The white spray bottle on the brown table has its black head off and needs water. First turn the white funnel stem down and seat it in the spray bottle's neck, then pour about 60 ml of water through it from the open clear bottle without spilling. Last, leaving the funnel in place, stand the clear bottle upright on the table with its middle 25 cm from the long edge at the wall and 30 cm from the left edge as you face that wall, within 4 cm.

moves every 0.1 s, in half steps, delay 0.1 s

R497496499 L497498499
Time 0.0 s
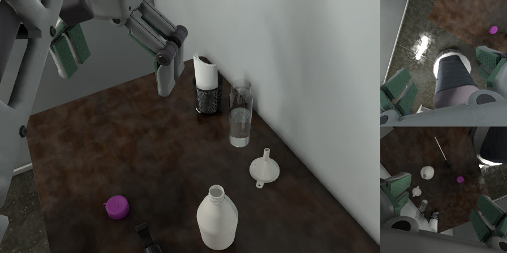C547 R476564331500600500405500532112e458542238 L364556392500600500595500467112e269529375

hold
R500500496
R506504493499498498500
R514508492500496496500
R520510490500496494500
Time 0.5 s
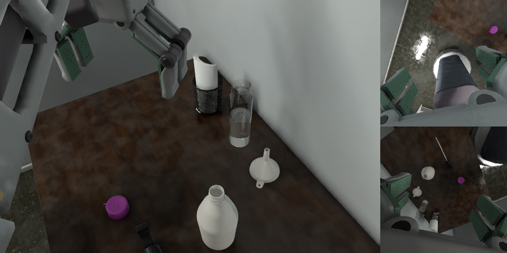C547 R478566331501600500405501531112e459544238 L364557392500600500595500467112e270529375

R525516488500496494500e502508495
R529520486497494493500e502508495
R535524484496492491500e504514494
R538530483496490491500e506520493
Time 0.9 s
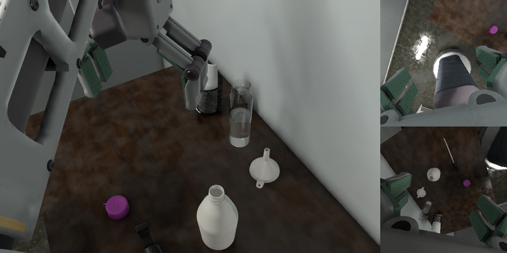C547 R485570328506600498404506527112e460547236 L364557392500600500595500467112e269529375

R542534481496488489500e508524493
R544538481495486487500e508526493 L497496497
R546542480493484488500
R547546482493482488500
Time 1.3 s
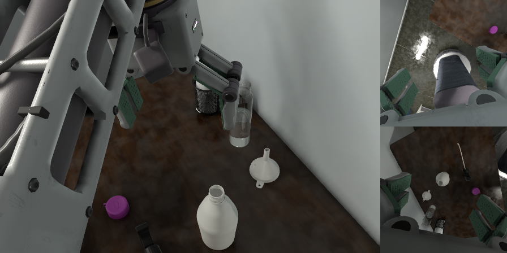C547 R493578325513599497403513518112e461551234 L364557392500600500595500467112e269529375

R547546484490480487500e510534498
R545548484488478485500e511536500
R542552488487476484500e512538502
R540554493485472484500e512544502
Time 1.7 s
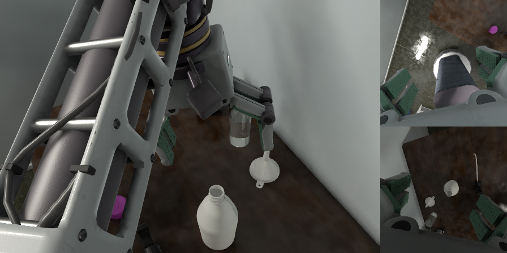C547 R505590322524597492403524499112e463561233 L364556392500600500595500467112e269529375

R537552496485470482500e513544510
R533552502483468483500e513550512
R530548510481468484500e514548518
R526546516480466482500e514546525
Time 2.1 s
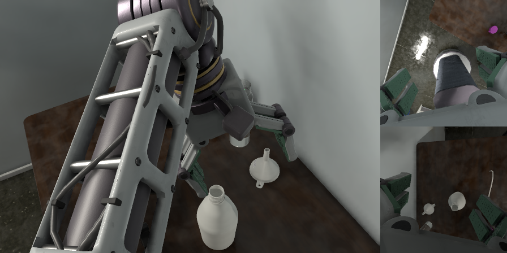C547 R513602323537592487409533474112e466569235 L364556392500600500595500467112e269529375

R521544522477464481500e513550521
R516536530477462481500e511548528
R512532536477460481500
R507528540477460479500
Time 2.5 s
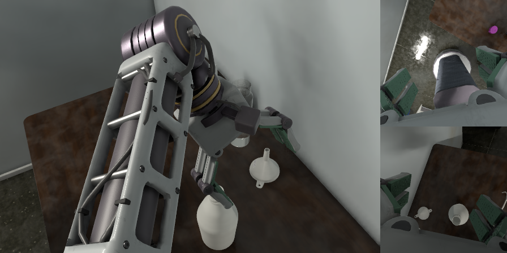C547 R517610328551585485423537449112e467576238 L364556392500600500595500467112e269529375

R503520546477462479500e509540535 Le509502501
R496514551476462477500e508534538
R494506562473456474500e509532544
R486504574469452471500e509532550
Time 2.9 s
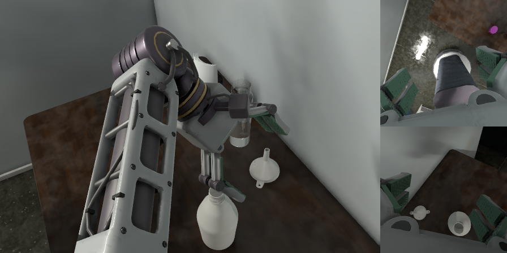C547 R518614336565575487443536426112e469582243 L364556392500600500595500467112e269529375

R483496567473460474500e506524543
R482490559475466475500e504520537
R480486557478468476500e503518540
R477484556480470476500e502514538
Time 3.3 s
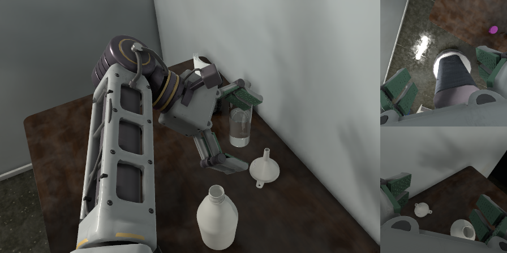C547 R515614351580559495474526407112e470587252 L364556392500600500595500467112e269529375

R474480555482472475500e502506538
R473478551482474477500
R473476547483476479500
R474478543484480481500
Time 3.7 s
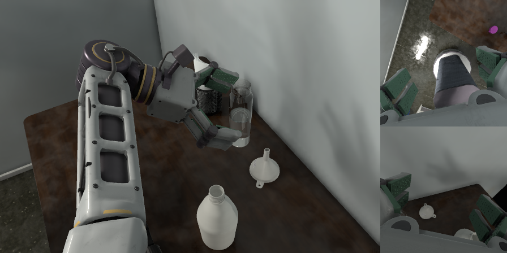C547 R510610364590544505499513401112e470589260 L364557392500600500595500467112e269529375

R476478537486482482500e499502526
R476480533489484483500e500496522
R480480525492488486500e500496517
R482484520493490488500
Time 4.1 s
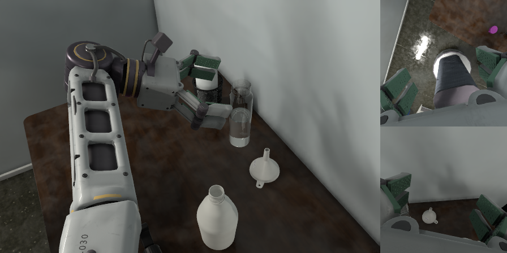C547 R506606371594533512512504401112e470589265 L364557392500600500595500467112e269529375

R486486514494492491500
R488490509496496495500
R493494503499498496500
hold
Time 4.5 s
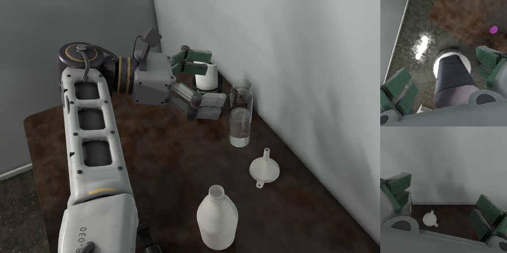C547 R504605373594530515515500401112e470589266 L364556392500600500595500467112e269529375

hold
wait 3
R497492497
hold
R495492498
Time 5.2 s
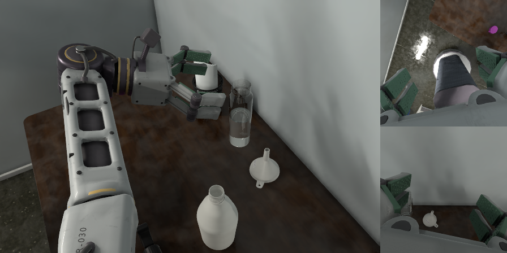C547 R504605373595529515516500401112e470589266 L364557392500600500595500467112e269529375

hold
hold
R499498498500500500495
R500504500
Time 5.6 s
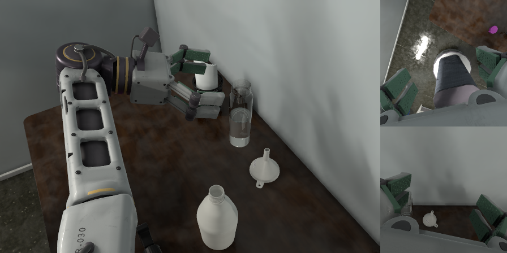C547 R503604373595529515516500401112e470589266 L364556392500600500595500467112e269529375

R500512500500500500493
R503528501
R506542500500500500495
R509556501
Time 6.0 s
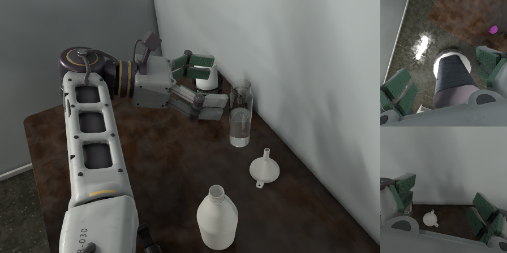C547 R504608373594529515516500401102e470590266 L364556392500600500595500467112e269529375

R512562502499500498494
R513568501
R514574503502500499496
R515578505502500499500
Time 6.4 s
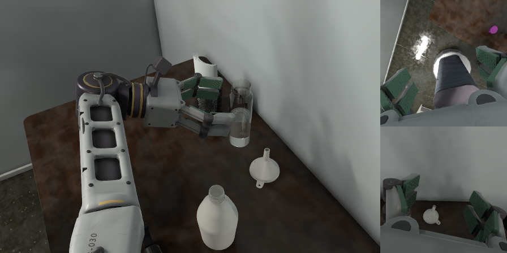C547 R507622374595529515515499401092e470593267 L364556392500600500595500467112e269529375

R519580503e496516517
R520580501
R522576500
R518572502499498498500
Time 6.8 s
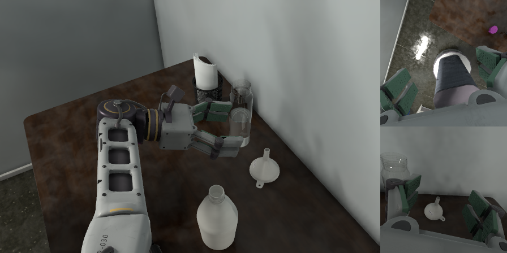C547 R512641375595528515515500401088e469598270 L364556392500600500595500467112e269529375

R519564503
R520560503
R522554502502500499500
R522544500
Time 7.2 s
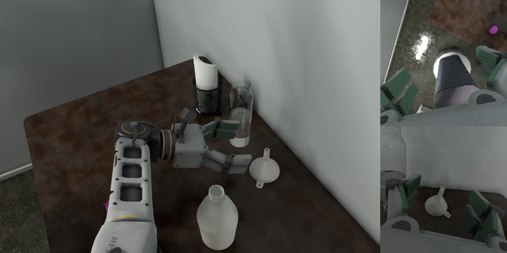C547 R517656376595527515516500401088e467603274 L364556392500600500595500467112e269529375

R520536501
R517528500
R514522499499500498500
R513516499
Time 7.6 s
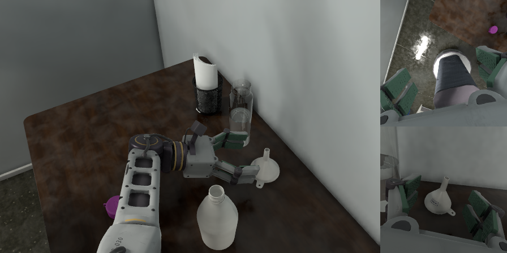C547 R521663376595527515515500401088e466606276 L364556392500600500595500467112e269529375

R511512500
R508506499
R504502499
hold
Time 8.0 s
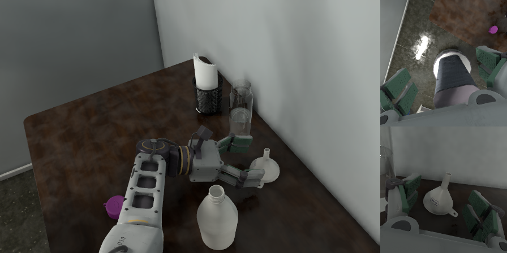C547 R524667376595526515515500401088e465607277 L364556392500600500595500467112e269529375

hold
R498496501
hold
hold
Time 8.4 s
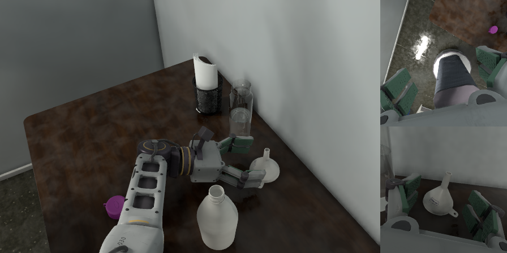C547 R524667377595526515515500401088e465607277 L364556392500600500595500467112e269529375

hold
R502496499
R504496500
R507498502
R507500502
